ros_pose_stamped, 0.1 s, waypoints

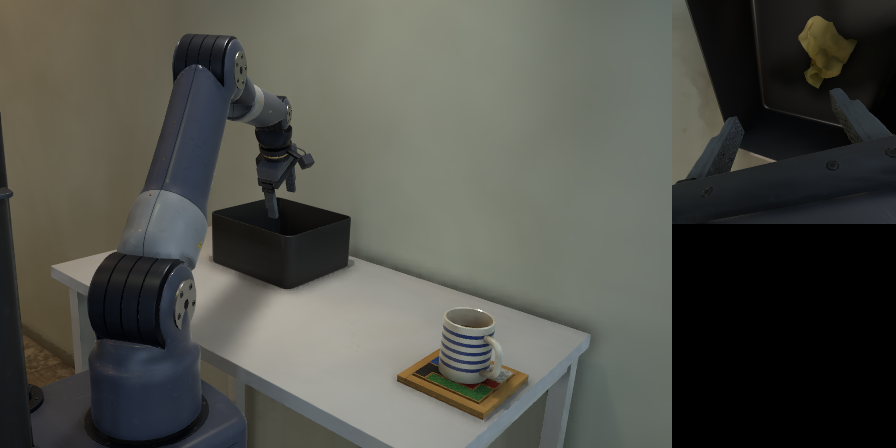R 627 314 159, 36 19 -91, -86 -30 -40, 88. Base. Camera -377 -680 534, 74 61 -29, 65 -76 5
pose: {position: {x: 0.6270, y: 0.3136, z: 0.1586}, orientation: {x: -0.802, y: 0.560, z: -0.095, w: 0.186}}
gripper: {position: 0.0879}
base: {forward: 0.0000, left: 0.0000, turn_left: 0.000}

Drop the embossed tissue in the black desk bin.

pose: {position: {x: 0.6247, y: 0.3127, z: 0.1644}, orientation: {x: -0.802, y: 0.561, z: -0.091, w: 0.184}}
gripper: {position: 0.1099}
base: {forward: 0.0003, left: 0.0004, turn_left: 0.001}
